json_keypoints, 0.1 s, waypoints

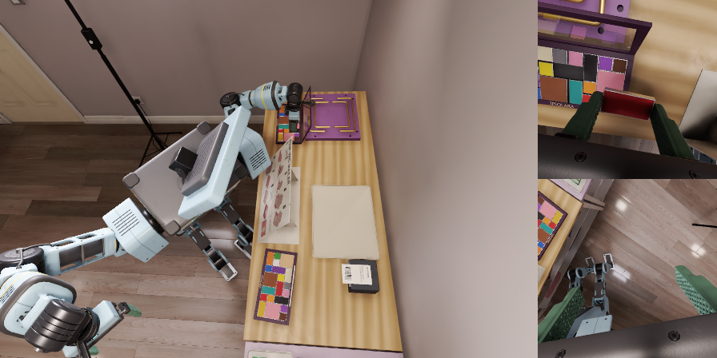R 358 -398 530, 0 0 -100, 0 -100 0, 110. L -6 610 159, 0 0 -100, 64 -77 0, 58. Base. Camera 690 -109 1310, -41 30 -86, 69 72 -7
{"right": {"points": [358.1, -398.2, 649.9, 358.1, -333.2, 529.9, 358.1, -463.2, 529.9]}, "left": {"points": [-6.0, 610.8, 279.0, 18.6, 580.1, 159.1, -31.4, 640.6, 159.0]}, "base": [0.0, 0.0, 0.000]}

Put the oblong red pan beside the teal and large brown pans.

{"right": {"points": [358.3, -398.4, 650.5, 358.4, -333.4, 530.5, 358.4, -463.4, 530.5]}, "left": {"points": [-75.3, 654.8, 220.5, -50.1, 627.2, 100.6, -101.0, 681.5, 100.5]}, "base": [-0.1, 0.1, -0.001]}
